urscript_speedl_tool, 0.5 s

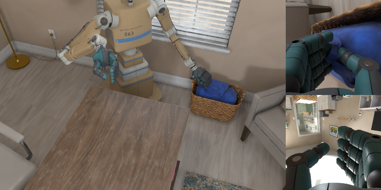R -184 1002 1077, 28 13 -95, 96 0 29, 17, tips 0 -23 180, 43 20 184, 14 20 184, -14 20 184, -43 20 184. L 589 1770 1780, 64 64 -43, -52 77 37, 3, tips 0 18 179, 43 -11 183, 14 -11 183, -14 -11 183, -43 -11 183. Camera 2145, 0 73 68, 100 0 0

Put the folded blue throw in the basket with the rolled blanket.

speedl(in_tool([0.000, 0.000, 0.000, 0.00, 0.00, 0.00]), a=5) # right
rq_move(227) # right
set_thumb([0.000, 0.000, 0.000]) # right
set_index([0.000, 0.000, 0.000]) # right
set_middle([0.000, 0.000, 0.000]) # right
set_ring([0.000, 0.000, 0.000]) # right
set_little([0.000, 0.000, 0.000]) # right
speedl(in_tool([0.000, 0.002, 0.001, 0.00, 0.00, 0.00]), a=5) # left
rq_move(254) # left
set_thumb([0.000, 0.000, 0.000]) # left
set_index([0.000, 0.000, 0.000]) # left
set_middle([0.000, 0.000, 0.000]) # left
set_ring([0.000, 0.000, 0.000]) # left
set_little([0.000, 0.000, 0.000]) # left
